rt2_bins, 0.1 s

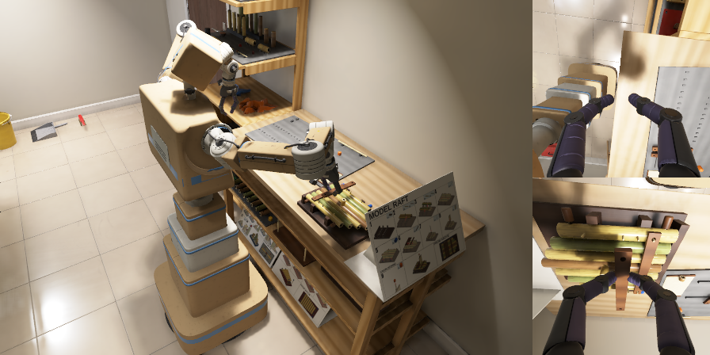R 402 -401 126, 31 2 -95, -4 100 0, 13, tips 0 -14 145, 0 16 146. L 310 289 190, -4 7 -100, 99 16 -3, 20, tips 0 19 146, 0 -18 146. Base. Camera -390 -1187 1010, 42 68 -60, 85 -53 1

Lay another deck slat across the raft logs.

0 128 128 124 128 128 128 255 128 128 128 128 128 128 128 128 128 128 128 128 214 128 128 128 128 128 128 128 128 128
